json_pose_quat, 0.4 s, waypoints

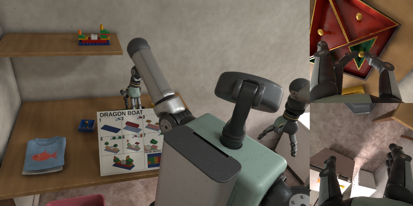R 485 -26 216, 0 0 -100, 0 100 0, 126, tips 0 -75 145, 23 74 147, 0 74 147, -23 74 147. L 213 726 92, -22 3 -98, 1 100 2, 10, tips 0 15 145, 23 -87 141, 0 -13 147, -23 -89 140. Base. Camera -514 -231 929, 59 60 -55, 75 -66 8
{"right": {"position": [0.485, -0.026, 0.216], "rotation": [0.001, 0.000, -1.000, 0.001], "gripper": 0.126, "thumb": [0.000, -0.075, 0.145], "index": [0.023, 0.074, 0.147], "middle": [0.000, 0.074, 0.147], "ring": [-0.023, 0.074, 0.147]}, "left": {"position": [0.213, 0.726, 0.092], "rotation": [0.110, -0.004, -0.994, -0.012], "gripper": 0.010, "thumb": [0.000, 0.015, 0.145], "index": [0.023, -0.087, 0.141], "middle": [0.000, -0.013, 0.147], "ring": [-0.023, -0.089, 0.140]}, "base": [0.000, 0.000, 0.000]}

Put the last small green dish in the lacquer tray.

{"right": {"position": [0.484, -0.026, 0.217]}, "left": {"position": [0.213, 0.725, 0.070], "rotation": [0.107, 0.000, -0.994, -0.013], "gripper": 0.000, "thumb": [0.000, 0.004, 0.140], "index": [0.023, -0.090, 0.139], "middle": [0.000, 0.004, 0.140]}}
